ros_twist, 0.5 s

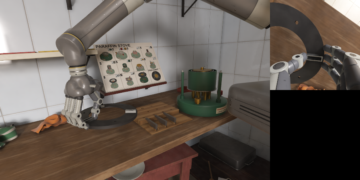R 330 608 111, 3 -3 -100, -74 67 -4, 47, tips 0 -35 176, 30 32 178, 0 36 178, -30 32 178. Base. Camera -228 487 355, 96 -12 -25, -14 -99 -6

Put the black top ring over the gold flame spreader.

twist: {linear: {x: 0.020, y: -0.086, z: 0.088}, angular: {x: 0.00, y: 0.00, z: 0.00}}
gripper: {position: 0.032}
thumb: {thumb_x: 0.000, thumb_y: 0.000, thumb_z: 0.000}
index: {index_x: 0.000, index_y: 0.000, index_z: 0.000}
middle: {middle_x: 0.000, middle_y: 0.000, middle_z: 0.000}
ring: {ring_x: 0.000, ring_y: 0.000, ring_z: 0.000}
cmd_vel: {linear: {x: 0.000, y: 0.000}, angular: {z: 0.000}}
